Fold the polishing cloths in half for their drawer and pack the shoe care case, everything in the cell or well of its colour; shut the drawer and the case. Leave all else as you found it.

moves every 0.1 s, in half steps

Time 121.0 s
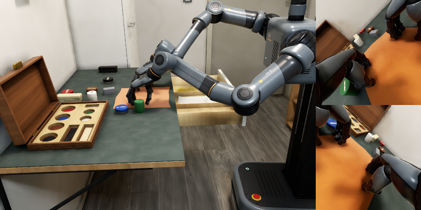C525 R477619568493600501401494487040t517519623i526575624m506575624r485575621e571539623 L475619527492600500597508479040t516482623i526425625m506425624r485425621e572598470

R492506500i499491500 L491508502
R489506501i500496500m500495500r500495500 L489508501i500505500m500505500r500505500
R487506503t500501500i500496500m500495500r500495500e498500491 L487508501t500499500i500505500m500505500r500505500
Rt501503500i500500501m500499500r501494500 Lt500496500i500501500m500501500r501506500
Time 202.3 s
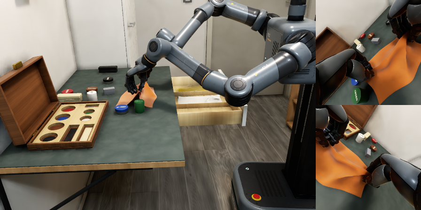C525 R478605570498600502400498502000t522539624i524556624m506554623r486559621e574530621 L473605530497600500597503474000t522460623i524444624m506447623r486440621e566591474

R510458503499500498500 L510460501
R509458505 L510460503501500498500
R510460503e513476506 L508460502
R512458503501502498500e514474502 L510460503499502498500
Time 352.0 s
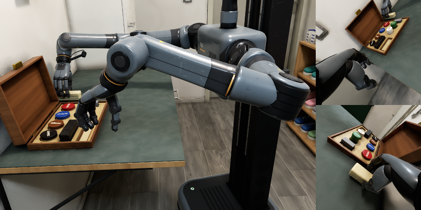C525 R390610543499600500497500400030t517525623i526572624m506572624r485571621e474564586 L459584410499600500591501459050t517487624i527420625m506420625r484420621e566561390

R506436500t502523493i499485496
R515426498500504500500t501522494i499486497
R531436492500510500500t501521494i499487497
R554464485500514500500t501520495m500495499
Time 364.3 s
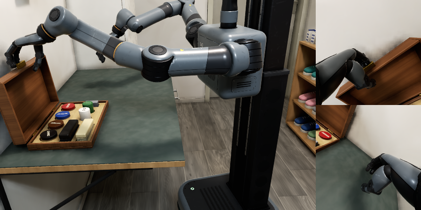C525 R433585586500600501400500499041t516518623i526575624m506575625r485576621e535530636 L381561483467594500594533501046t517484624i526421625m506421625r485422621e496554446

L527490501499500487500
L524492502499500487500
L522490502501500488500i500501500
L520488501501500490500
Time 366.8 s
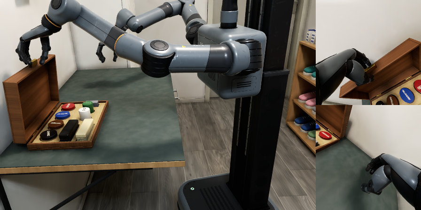C525 R433585586500600501400500499041t516518623i526575624m506575625r485576621e535530636 L390557484482598500598518501030t517469624i526423625m506422625r486442621e497551445

Lt500496500
Lt500496500
Lt500496500
Lt500495498i500505499m500503499r499487500
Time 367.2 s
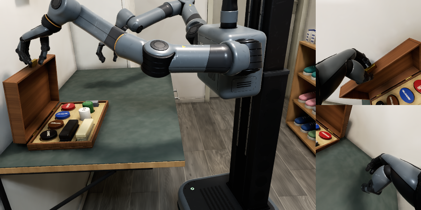C525 R433585586500600501400500499041t516518623i526575624m506575625r485576621e535530636 L390557484482598500598518501026t517465624i526423625m506422625r486442621e497551445

Lt500499500i500502500m500503500r500498500
Lt500499500i500505500m500506500r500502499
Li500499500m500505500
Li500499500m500502500
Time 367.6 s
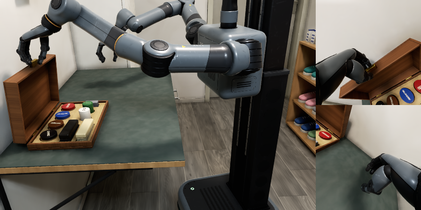C525 R433585586500600501400500499041t516518623i526575624m506575625r485576621e535530636 L390557484482598500598518501020t517463623i526426625m506427625r486442621e497551445

Lt501492497i500505499m500502499r499490500
Lt502483493i499511498m500504498
Lt503477489i499515497m500507498
hold
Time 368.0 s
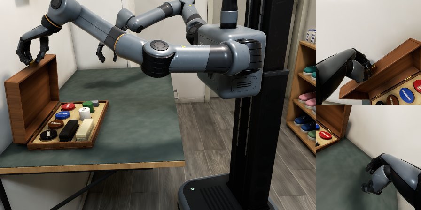C525 R433585586500600501400500499041t516518623i526575624m506575625r485576621e535530636 L390557484482598500598518501007t518454620i526431624m506430624r485431621e497551445

Lt502485493i499512497m500505499r500501500
Lr500501500
Lm500506498
Lt502485493
Lr500501500
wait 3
L502498501
hold
hold
L508498500499500504500
L516502500500500508500
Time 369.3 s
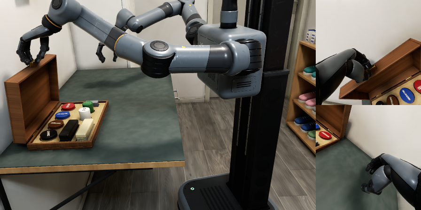C525 R433585586500600501400500499041t516518623i526575624m506575625r485576621e535530636 L391557484481598499598520501007t517454620i526431624m506430624r486433621e497551444

L525504498500500515500
L533508500501500521500
L539512500500500523500
L545514502500500525500
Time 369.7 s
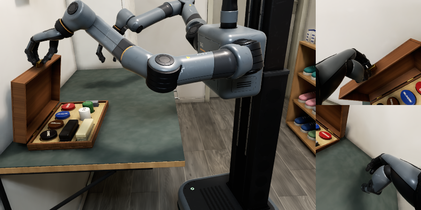C525 R433585586500600501400500499041t516518623i526575624m506575625r485576621e535530636 L397559484466594499594534501006t517454620i526431624m506430624r486433621e501560432

L549518501499500527500e534542441
L554522500499500527500
L556526498500500525500
L554530500500502525500
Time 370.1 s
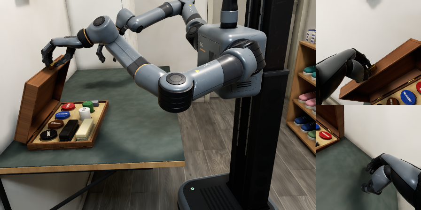C525 R433585586500600501400500499041t516518623i526575624m506575625r485576621e535530636 L408562484447585499585553501006t517454620i526431624m506430624r486433621e509570420

L549532501499502527500
L549534501499500527500
L549536501502500525500
L545538502502500525500e543546478
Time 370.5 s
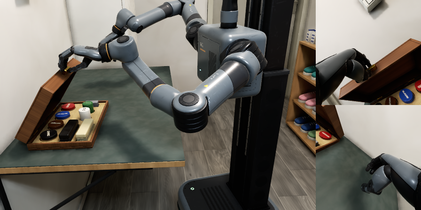C525 R433585586500600501400500499041t516518623i526575624m506575625r485576621e535530636 L420568484430572499572570501006t517454620i526431624m506430624r486433621e519582414

L539536500500500525500t504486494i499513497e540538482
L533532500499500520500
L521524499498500514500
L513518499500500508500t503485493m500506498
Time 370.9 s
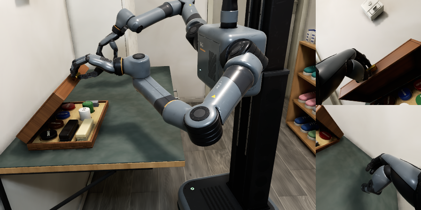C525 R433585586500600501400500499041t516518623i526575624m506575625r485576621e535530636 L427574484420560499560580501007t518454620i525431624m506430624r486433621e526589410

L504510501499500504500
hold
hold
L502504501t502488495i499510498m500505499
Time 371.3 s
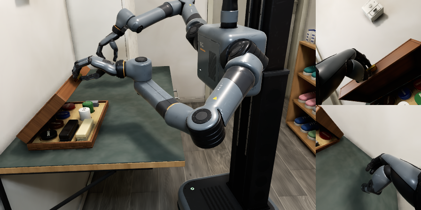C525 R433585586500600501400500499041t516518623i526575624m506575625r485576621e535530636 L428575484418558499558582501007t518454620i525431624m506431624r486433621e528590410

L506506500t501496498i500503499m500502499
L508510500t500501500i500499500m500499500r500499500
L511514499t500501500i500499500r500498500
L513522499t500502500i500498500m500498500r500497500
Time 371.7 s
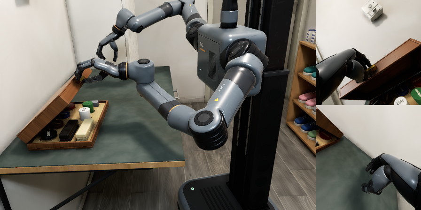C525 R433585586500600501400500499041t516518623i526575624m506575625r485576621e535530636 L430578484419558499558581501010t517456621i526430624m506429624r486432621e529591410

L515530498t500502500i500498500m500497500r500497500
L517538498t500509501i501494500m500494500r499494500
L519540499t500525502i501489500m500489500r499490500e520514495
L518542501t500532502i501485501m500487501r499488500e520514495
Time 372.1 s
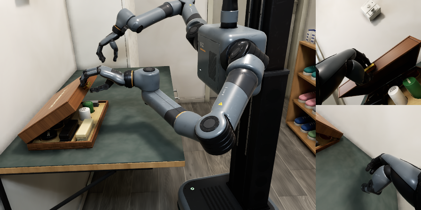C525 R434585586500600501400500499041t516518623i526575624m506575625r485576621e535530636 L435585484418558499558582501033t517471623i526422624m506421624r485424621e534595409

L512546501t500523501i501486500m500491500r499492500e519516499
L508550500t499511500i501489500m500497500r500497500e516516500
L504554501i501493499m500501500e515516500
L498554499i500496500e512514503
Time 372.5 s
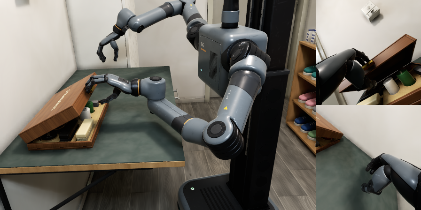C525 R434584585500600501400500499041t516518623i526575624m506575625r485576621e535530636 L440593484417555499555583501059t517488623i527411624m506413624r484419621e539598408

R493504502 L491554502m500504501e507512504
L485552502i500498501
L481550501i500499501m500504501
L482544497m500504500
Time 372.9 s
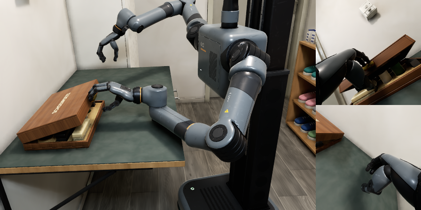C525 R434585586500600501400500499041t516518623i526575624m506575625r485576621e535530636 L440601485417556500556583501057t516488623i527413625m506415625r484419621e541601409

L488530497
L491522494i500497500
R499500498 L491522495m500500499
L489522495
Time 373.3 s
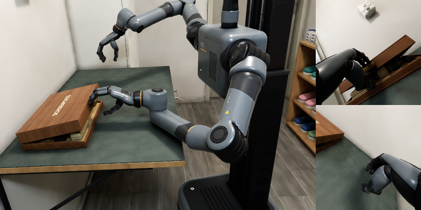C525 R434585586500600501400500499041t516518623i526575624m506575625r485576621e535530636 L440604485417557500557583500055t516488623i527415625m506418624r484419621e542602409

L486522496m500499500
L486520496m500500501
L487520494i501493500m500502500
L487522494i501492500m500502500
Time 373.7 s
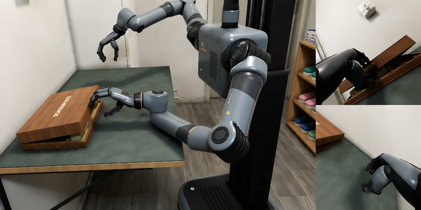C525 R434584586499600501400499499041t516518623i526575624m506575625r485576621e535530636 L440606485417556500556583501055t516488623i527416625m506418625r484419621e542603410

L487526493
L487528493i501493500
L490508497501500498500i501493500
hold
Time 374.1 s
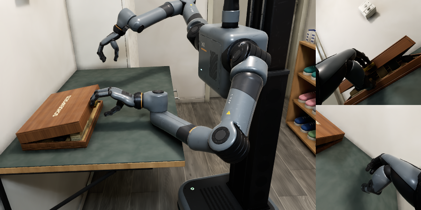C525 R434585586500600501400500499041t516518623i526575624m506575625r485576621e535530636 L441605485417556501556583501056t516488623i527413625m506419624r484419621e543603410

hold
hold
hold
L496500499500500494500i500496499
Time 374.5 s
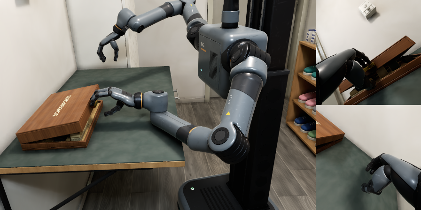C525 R434585586500600501400500499041t516518623i526575624m506575625r485576621e535530636 L441605485417556501556583501056t516488623i527412625m506419625r484419621e543604410

L500494500499500489500
L504482501500498485500
R500500500 L509476498499498479500
R501500498 L507470498499498473500i500500499
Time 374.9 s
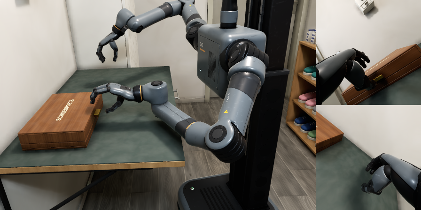C525 R433585586500600501400500499041t516518623i526575624m506575625r485576621e535530636 L442602485423564500564577501057t516488623i528409624m506419625r484419621e541602409

L501468496498498470500i499505500
L492468498498500470500i499507500
L484472500499500471500i499507501e456464503
R500500500 L470482502500500475500i499506500e454466510
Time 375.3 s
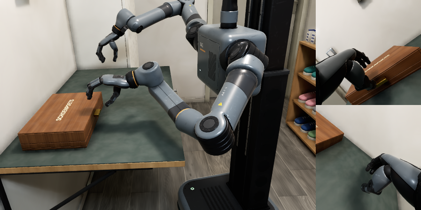C525 R433585585500600501400500499041t516518623i526575624m506575625r485576621e535530636 L440596485442581499581558501054t516488623i527416625m506419625r484419621e533595409

L460492504499500479500i500504500
L468504504500500485500i500502500
L485512500500500492500
R502500501 L496510499
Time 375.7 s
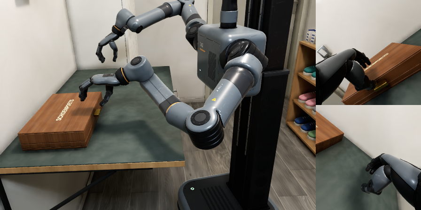C525 R433585585500600501400500499041t516518623i526575624m506575625r485576621e534530636 L434597485450587499587550501052t516488623i527419625m506419625r484419621e527592411

hold
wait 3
L500500500
hold
L498500501
